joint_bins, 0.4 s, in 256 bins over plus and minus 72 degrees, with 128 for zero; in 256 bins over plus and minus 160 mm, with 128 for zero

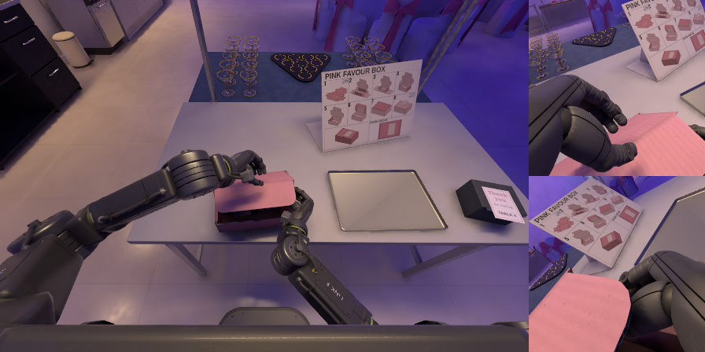R joints -7 13 -43 116 -63 -66 156, 458 -80 897, 89 38 -24, 36 -93 -10, 0, tips 15 34 103, 21 45 105, 4 46 105, -10 45 103, -23 46 91. L joints 43 38 -56 133 30 -74 80, 437 9 1000, 3 -50 -86, -99 10 -9, 20, tips 13 -23 104, 18 -55 105, 4 -56 105, -10 -56 102, -23 -58 92. Torso joints 752. Base. Head 0 53. Camera 126 0 1414, 60 0 -80, 0 -100 0

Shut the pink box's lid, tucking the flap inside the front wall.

128 128 128 128 128 128 128 0 128 128 128 128 128 128 128 128 128 128 128 128 128 128 128 131 129 125 127 130 129 130 62 128 128 128 128 128 128 128 128 128 128 128 128 128 128 128 128 128 128 128 128 128
